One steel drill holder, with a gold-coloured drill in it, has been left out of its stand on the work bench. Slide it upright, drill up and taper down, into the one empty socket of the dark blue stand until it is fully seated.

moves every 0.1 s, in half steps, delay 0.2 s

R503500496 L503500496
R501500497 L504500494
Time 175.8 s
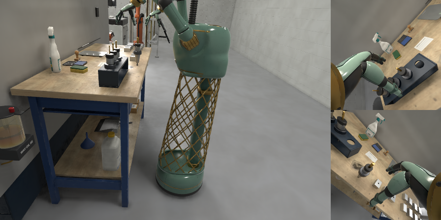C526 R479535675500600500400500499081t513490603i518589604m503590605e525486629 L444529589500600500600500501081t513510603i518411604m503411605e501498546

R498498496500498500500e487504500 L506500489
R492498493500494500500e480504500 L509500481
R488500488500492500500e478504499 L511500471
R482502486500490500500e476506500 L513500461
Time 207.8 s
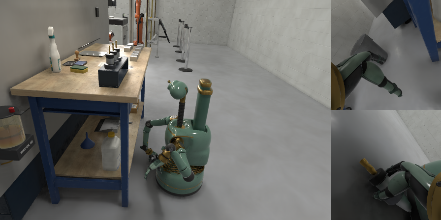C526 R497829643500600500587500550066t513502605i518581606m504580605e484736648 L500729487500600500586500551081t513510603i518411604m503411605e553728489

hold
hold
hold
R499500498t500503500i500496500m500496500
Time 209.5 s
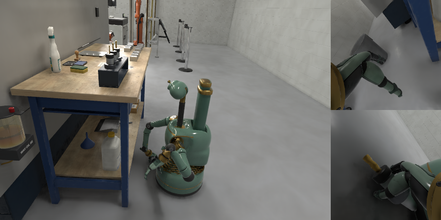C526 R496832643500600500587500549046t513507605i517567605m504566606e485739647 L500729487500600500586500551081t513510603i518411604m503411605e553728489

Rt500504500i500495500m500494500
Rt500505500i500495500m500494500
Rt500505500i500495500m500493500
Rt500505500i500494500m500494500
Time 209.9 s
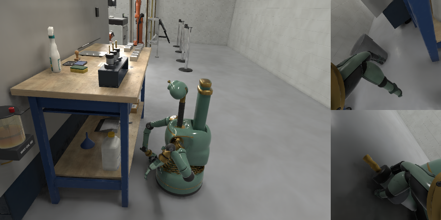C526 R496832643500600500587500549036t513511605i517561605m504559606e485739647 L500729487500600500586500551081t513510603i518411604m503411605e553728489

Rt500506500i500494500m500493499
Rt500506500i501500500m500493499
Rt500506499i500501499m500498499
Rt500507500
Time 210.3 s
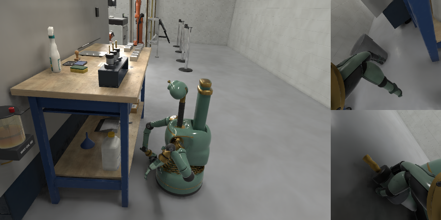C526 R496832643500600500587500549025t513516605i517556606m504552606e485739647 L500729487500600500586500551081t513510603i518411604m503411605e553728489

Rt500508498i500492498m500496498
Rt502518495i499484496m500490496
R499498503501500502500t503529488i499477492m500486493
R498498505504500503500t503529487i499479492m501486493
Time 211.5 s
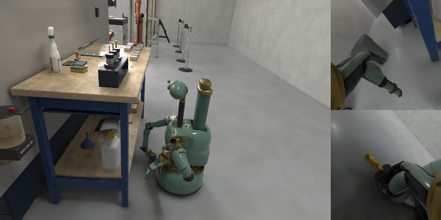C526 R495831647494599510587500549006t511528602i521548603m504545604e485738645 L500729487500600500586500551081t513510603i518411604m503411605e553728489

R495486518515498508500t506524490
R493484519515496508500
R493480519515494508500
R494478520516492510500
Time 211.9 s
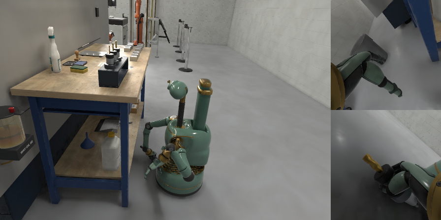C526 R493829651488597520587500550006t512528602i521548603m504545603e484737643 L500729487500600500586500551081t513510603i518411604m503411605e553728489

R496478520516492510500
R497478521516490510500
R497478521516490510500t506525490i496483493m500493497
R497478521516490510500
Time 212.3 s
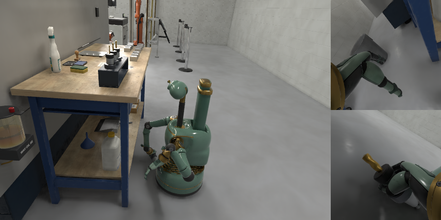C526 R491825656480593531584500555006t513528602i521548603m504544603e483734640 L500729487500600500586500551081t513510603i518411604m503411605e554728489

R496478520516488510500
R498478519514488511500i502484493
R498480519514488511500m500496498
R500482518513488509500
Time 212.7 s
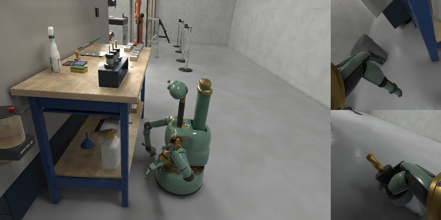C526 R490821661469587539579500562005t514528602i514549603m503542602e482732636 L500729487500600500586500551081t513510603i518411604m503411605e553728489

R502482519511488510500t502525489i495485493
R500482520510488511500
R499484516509490509500e504504480
R501486513508490507500t504524490i494485494m501493497
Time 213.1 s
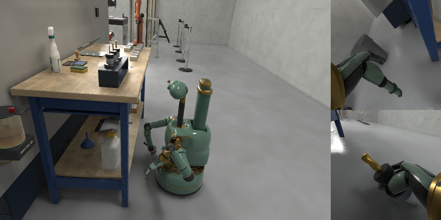C526 R489817665458579544573500569005t515528602i523546602m503544603e482732632 L500729487500600500586500551081t513510603i518411604m503411605e554728489

R501488511507492506500
R502488508504494505500
R501490506504494503500t506522491i501486494
R500492504504496503500
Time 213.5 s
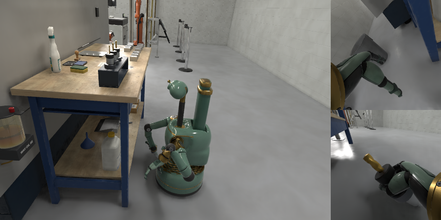C526 R489815669450573546568500574003t512530601i516547603m504543603e483733629 L500729487500600500586500551081t513510603i518411604m503411605e554728490

R502494504
Ri499485494m500497498
hold
hold
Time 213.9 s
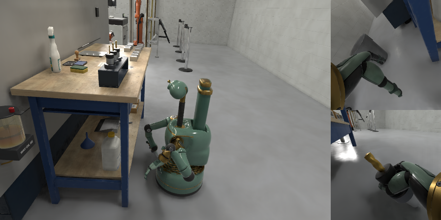C526 R489813670447571546565500576002t515530602i519546602m504542602e483734628 L500729487500600500586500551081t513510603i518411604m503411605e554728490

Rt505521491i503486494
hold
R501496502498500501500
R502494504501498502500t503521491i496486494
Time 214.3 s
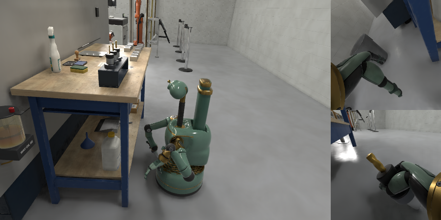C526 R489813670447571546565499576001t514530601i515547603m504541602e483734628 L500729487500600500586500551081t513510603i518411604m503411605e554728490

R503492505504496503500
R501492506504494503500
R500490509504492505500
R501488511505492506500
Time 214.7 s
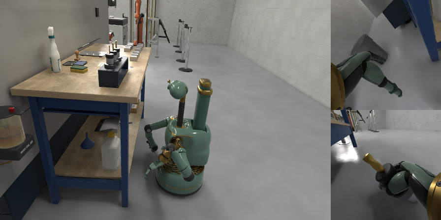C526 R489813671445569546564500577000t514530601i522544602m504543602e483734628 L500729487500600500586500551081t513510603i518411604m503411605e554728489

R503486512505490506500
R505484515506490508500
R503486516507488510500t505522491i495487493m500494497e505516506
R502484519507488510500e504518518
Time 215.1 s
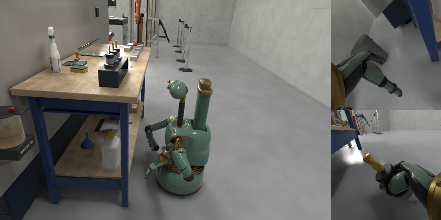C526 R488811673438564545559500581000t513530601i522543602m504543602e484736626 L500729487500600500586500551081t513510603i518411604m503411605e554728489

R502484519508488512500
R502484519509486514500t506521491i499489495m500496498
R503484521509486514500
R504484522506488513500
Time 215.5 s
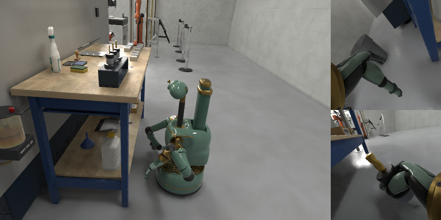C526 R488808677428555543551500586000t513530601i517544601m504541601e485740628 L500729487500600500586500551081t513510603i518411604m503411605e554728489

R506484522507488514500
R506484522507488514500
R504484522507488514500
R502486523508488516500
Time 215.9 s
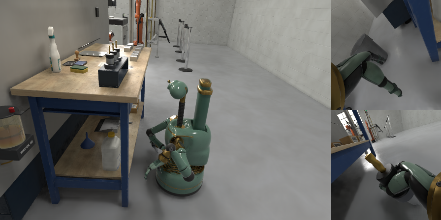C526 R489805682418543538542500591000t513531601i518544601m504541602e488745630 L500729487500600500586500551081t513510603i518411604m503411605e554728489

R504488522508488516500
R506488522505490515500
R506490522504492514500
R506492522504494514500
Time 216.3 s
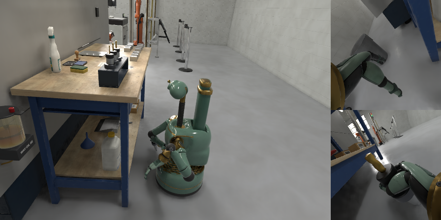C526 R489802686410529532533500594000t513531601i518544601m504541602e492751633 L500729487500600500586500551081t513510603i518411604m503411605e554728489

R505494520504494514500
R504494518504496514500e520522506
R505494515503498512500
R504496514504498509500
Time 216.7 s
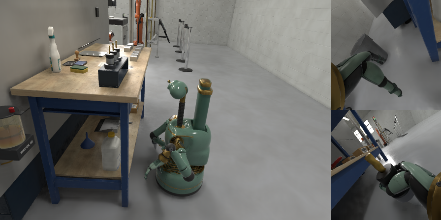C526 R490800691405516527528500596000t513531601i518544601m504541602e496756637 L500729487500600500586500551081t513510603i518411604m503411605e554728489

R504496514504498509500
R503496512502498508500
R502496510501500506500
R502496508503500505500
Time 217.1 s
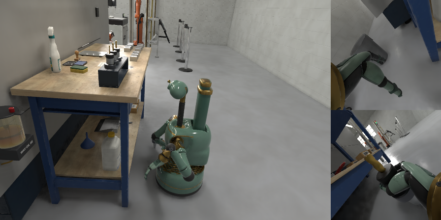C526 R490800694403506525525500597000t513531601i518544601m503541601e499760638 L500729487500600500586500551081t513510603i518411604m503411605e554728489

Ri498488495m501498500
R501498502500500500500
hold
Ri496487493
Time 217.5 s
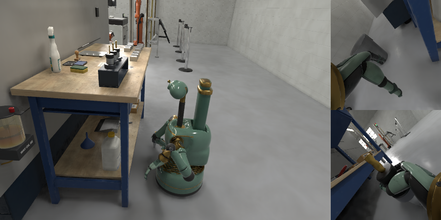C526 R491800696403501525525500597000t513531601i519544601m504541602e501761640 L500729488500600500586500551081t513510603i518411604m503411605e554728489

hold
hold
Ri497488495
hold
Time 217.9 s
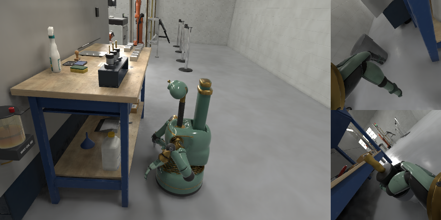C526 R491800696403500525525501597000t513531601i519543601m505541602e501761640 L500729487500600500586500551081t513510603i518411604m503411605e554728489

R500494500
hold
hold
hold
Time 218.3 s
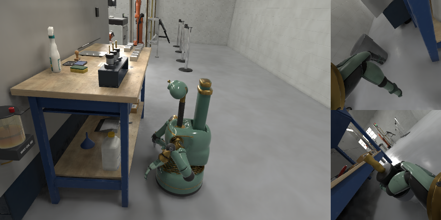C526 R491799696403500525525501597000t513531601i520543601m505541602e501761640 L500729488500600500586500551081t513510603i518411604m503411605e554728489

R500494500i497487494
R502492499498500496500
R502492499496498495500
R502492499494498496500t506520492i500489495
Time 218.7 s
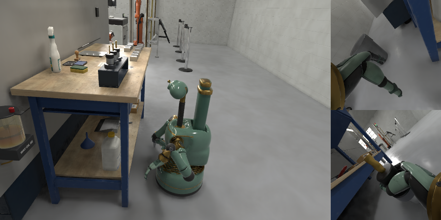C526 R491799696403500525525501597000t513531601i518543601m505541602e501761640 L500729488500600500586500551081t513510603i518411604m503411605e554728489

R500488500491498495500t507520491m499498498
R499486498490498494500
R499486498490496494500i498488494
R499486498489496494500
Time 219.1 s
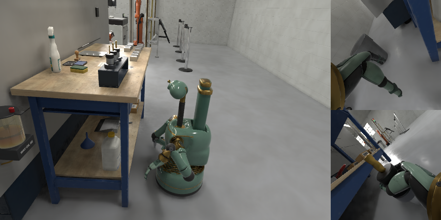C526 R491798696403504523524506597000t514532601i519543601m504540601e499759640 L500729488500600500586500551081t513510603i518411604m503411605e554728489

R499486498488496493500
R499486498488498493500t505519492i499489495m501497498
R501486497490498494500
R503484496490498494500t504519492i500490496
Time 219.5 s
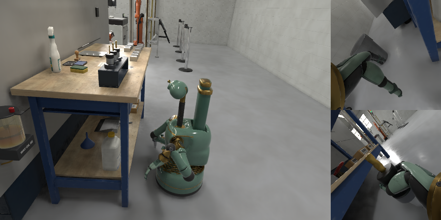C526 R490796695403510520521514597000t514532601i517543601m503540601e496757639 L500729487500600500586500551081t513510603i518411604m503411605e554728489

R502486499490498494500t505519492i501491497m500500501
R500488500491496495500
R502492499i500489495m500499499
R502492499496500497500
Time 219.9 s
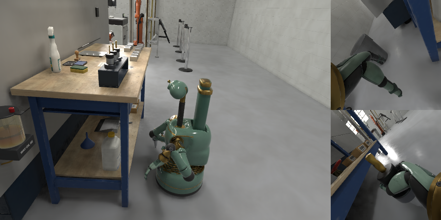C526 R490793695403515517520520596000t513532601i517544601m504539601e494754638 L500729487500600500586500551081t513510603i518411604m503411605e554728489

Rt504518493m500497498
Rt505518493i496488494m500495497
hold
hold
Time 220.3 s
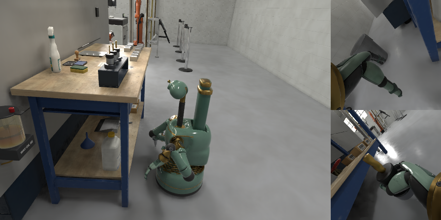C526 R490793694403515516520522595000t514532601i521542600m504541601e493753638 L500729487500600500586500551081t513510603i518411604m503411605e554728489

Ri498490497
R502490499e501496493 L502494499e497494499
R500482500i500491497e501488493 L502486499e497486499
R500476500t506519492i501489495m500500501e499478498 L500480500e500478500
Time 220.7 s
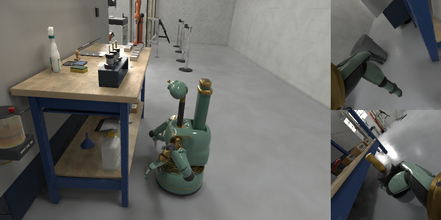C526 R490793694403515516520522596000t514532601i516544601m504538599e493753638 L500729487500600500586500551081t513510603i518411604m503411605e554728489

R500468500e500470500 L500474500e500470500
R502462499t505518493m500499500e500464500 L502466499e500464500
R502456499e498460501 L502460499e497460499
R500452500e496456500 L502456499e494456496
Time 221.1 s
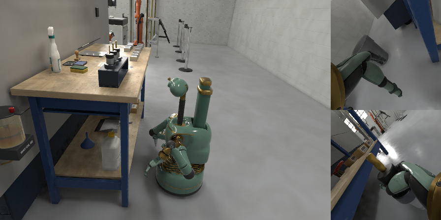C526 R490787695403515516520522596000t514532601i515544601m504539600e493749638 L500723488500600500586500551081t513510603i518411604m503411605e553723489

R500450500t504519492i502490496m499500500e496456500 L502456499e494456496
R502456499e497460499 L502460499e497460499
R502460499e500462500 L502464499e497462499
R500460500t504517493m500497498e500462500 L500464500e500462500
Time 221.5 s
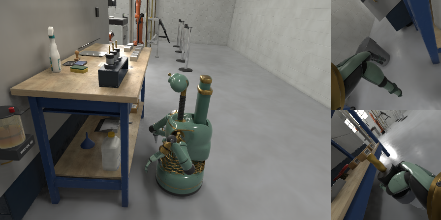C526 R490777694403515516520522596000t513532601i516544601m504539600e493740638 L500713488500600500586500551081t513510603i518411604m503411605e553714489

R500458500e500460500 L500462500e500460500
R502456499e500458500 L502462499e498460501
R502456499e500458500 L501460497e500458500
R502458499m501496498e500460500 L501462497e500460500
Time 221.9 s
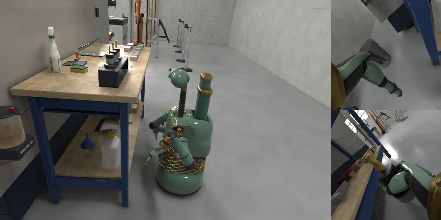C526 R490769695403515516520522596000t513533601i517544601m503539600e493732638 L500705488500600500586500551081t513510603i518411604m503411605e552706489

R500456500e497460499 L502462499e497460499
R500460500e500462500 L502464499e500462500
R502462499e500462500 L502466499e500462500
R502460499m501495497e500462500 L502464499e500462500
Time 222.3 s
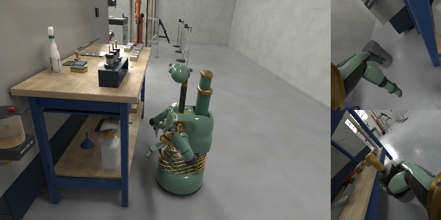C526 R490760695403515516520522596000t513533601i517544601m504539600e493723638 L500696487500600500586500551081t513510603i518411604m503411605e552697489

R502458499e500460500 L502462499e497462499
R500458500e500458500 L502462499e500460500
R502456499t505518493i500489496m499500501e500458500 L502460499e500458500
R502454499e498458501 L502460499e499458498
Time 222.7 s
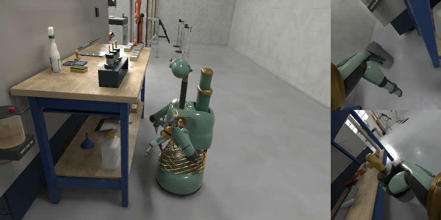C526 R490752694403515516520522596000t513532601i517543601m506539600e493715638 L500688488500600500586500551081t513510603i518411604m503411605e552689489

R502456499t504517493m499498499e497460499 L502462499e497460499
R500462500i496489495m499495497e500462500 L502466499e500464500
R500462500e500462500 L502466499e500462500
R502460499t505518493i495489495m500494496e500462500 L502464499e500462500
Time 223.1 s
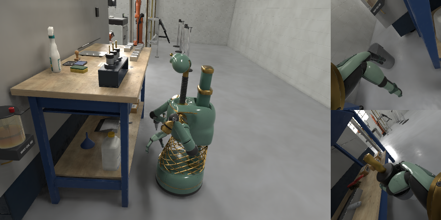C526 R490743695403515516520522596000t513532601i522542601m505541601e493706638 L500679488500600500586500551081t513510603i518411604m503411605e552680489

R502458499e500460500 L502462499e497460499
R502456499e499458498 L502460499e497458499
R502456499t507519492i500490495m498500501e500458500 L502462499e500458500
R502456499e500458500 L502462499e500458500
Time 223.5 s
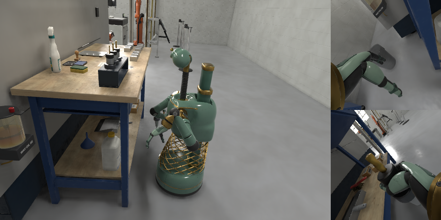C526 R490735695403515516520522596000t512531601i517542601m505538599e493698638 L500671488500600500586500551081t513510603i518411604m503411605e552672489

R502456499e498458501 L502460499e497458499
R502458499t505518493i497491496m500495496e500460500 L501462497e497460499
R502460499m501492494e500460500 L501464497e500460500
R502456499e499458498 L502460499e500458500
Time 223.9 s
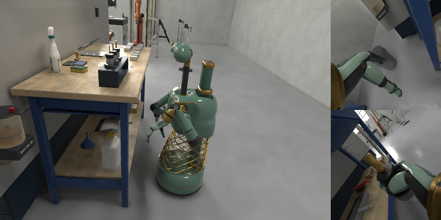C526 R490726695403515516520522596000t514532601i520541600m503541601e493689638 L500662488500600500586500551081t513510603i518411604m503411605e552663489

R502454499i499492497m501495497e497456499 L502458499e497458499
R500456500e497458499 L502460499e497458499
R502458499e497460499 L502464499e500460500
R502460499e500462500 L502466499e500462500
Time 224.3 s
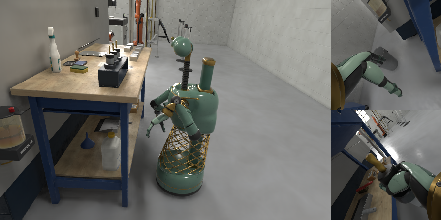C526 R490717695403515516520522596000t513532601i516542601m503537598e493680638 L500653488500600500586500551081t513510603i518411604m503411605e552654489

R502460499e500460500 L504464498e500462500
R502460499t504517493i500492497m501496497e500460500 L504464498e500460500
R502462499e500460500 L502466499e501462502
R502468499e502462499 L502472499e505466502
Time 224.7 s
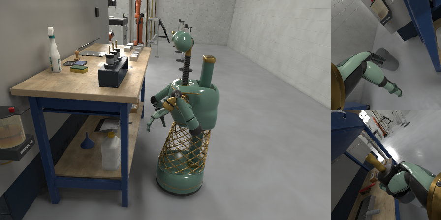C526 R490709695403515516520522596000t513532601i517543601m503537598e493672638 L500645488500600500586500551081t513510603i518411604m503411605e553646489

R502474499e502472499 L502480499e504474503
R502482499e500484500 L502486499e499484503
Re500492500 Le497490499
hold
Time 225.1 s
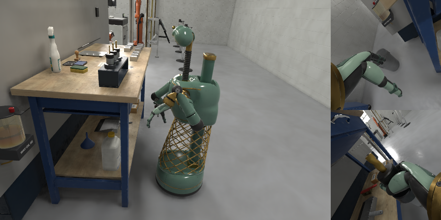C526 R490703695403515516520522596000t513532601i516543601m504537598e494665638 L500640488500600500586500551081t513510603i518411604m503411605e554639489

hold
Rt503517494
hold
R502494499
R502492499 L502498499
R502488499e497488499 L502492499e497490499
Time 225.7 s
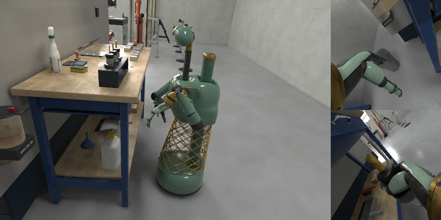C526 R490703695403515516520522596000t512532601i516543601m504537598e494664638 L500639488500600500586500551081t513510603i518411604m503411605e554638489

R502482499m500495497e500482500 L503486496e498484501
R502476499e500476500 L503480496e500476500
R502470499e497470499 L502474499e500470500
R502462499e497464499 L502466499e497464499
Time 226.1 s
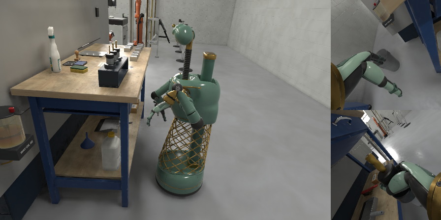C526 R490701695403515516520522596000t512532601i516543602m504537598e494662638 L500637487500600500586500551081t513510603i518411604m503411605e553636489

R502456499e497458499 L502460499e497460499
R501452497e497454499 L502456499e495456498
R501446497e495452498 L502452499e494452496
R502448499e496454500 L504454498e495454498
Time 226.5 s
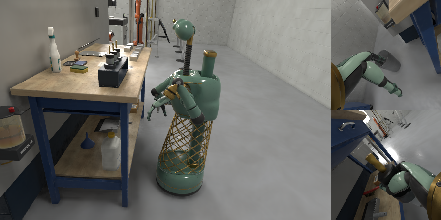C526 R490693695403515516520522596000t513532601i516543602m504537598e493655638 L500628488500600500586500551081t513510603i518411604m503411605e553629489

R502454499e497456499 L504458498e497456499
R502456499e500458500 L502460499e499458498
R502458499e500458500 L502462499e497458499
R502456499e500458500 L504462498e500458500
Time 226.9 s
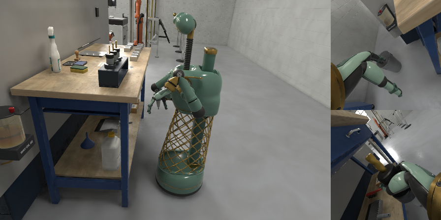C526 R490682695403515516520522596000t513532601i516543602m504537598e493645638 L500618488500600500586500551081t513510603i518411604m503411605e553619489

R504456498t502516494i500492497m500494496e497458499 L503460496e500458500
R502458499e497460499 L501462497e497460499
R502460499e498460501 L502464499e497462499
R502460499e500460500 L504464498e500462500
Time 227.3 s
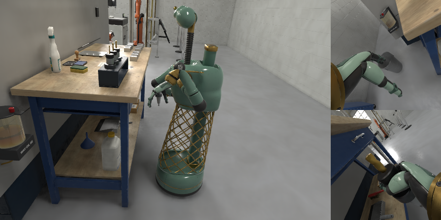C526 R490674695403515516520522596000t512532601i516543602m504537598e493636638 L500610488500600500586500551081t513510603i518411604m503411605e553610489

R502456499m500494495e499458498 L504460498e497458499
R502454499e497458499 L502460499e497458499
R502456499e497458499 L502462499e497460499
R504458498e500460500 L504462498e497460499
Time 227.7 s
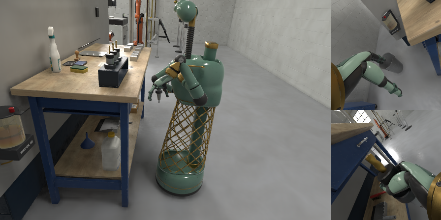C526 R490665695403515516520522596000t512532601i516543602m504536598e493628638 L500601488500600500586500551081t513510603i518411604m503411605e552602489

R504458498e500458500 L504462498e500460500
R502458499e500458500 L504462498e500458500
R502458499e497458499 L501462497e500458500
R501458497e497458499 L501462497e497460499
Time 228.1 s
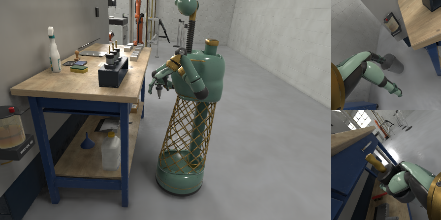C526 R490656695403515516520522596000t512532601i516543602m504536597e493619638 L500592488500600500586500551081t513510603i518411604m503411605e552593489

R501458497e497458499 L504462498e497460499
R502458499e499460498 L504462498e500460500
R504458498e500460500 L504464498e500460500
R504458498e498458501 L502464499e500460500
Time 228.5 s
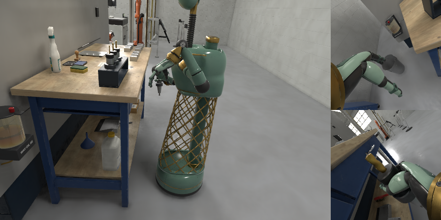C526 R490648695403515516520522596000t512532601i516543602m504536597e493611638 L500584488500600500586500551081t513510603i518411604m503411605e552585489

R502454499e497456499 L502460499e496458497
R502456499e497458499 L504460498e497458499
R502460499e500460500 L503462496e497460499
R504458498e499458498 L503462496e497458499
